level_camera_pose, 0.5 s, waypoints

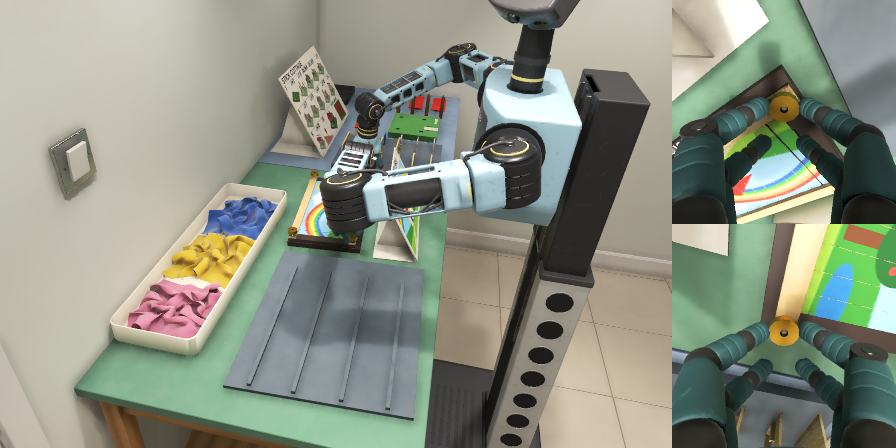R 106 747 1399, -1 100 8, -100 0 -9, 22, tips 18 -18 131, 19 19 131, -19 18 131, -19 -18 131. L 48 747 1081, -6 100 6, -69 0 -73, 22, tips 19 19 131, 19 -19 131, -19 -19 131, -19 19 131. Base. Camera 798, 1 56 83, 100 -2 0
R526687600499600508400500491022t500500500i500500500m500500500r500500500 L512687520494600506431500427022t500500500i500500500m500500500r500500500 B500500500

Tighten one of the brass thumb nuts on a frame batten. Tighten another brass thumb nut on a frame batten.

R527687600501600508401500514004t500509497i500487495m500488497r500511497 L513687521495600507416500445004t500487496i500517493m500515494r500485494
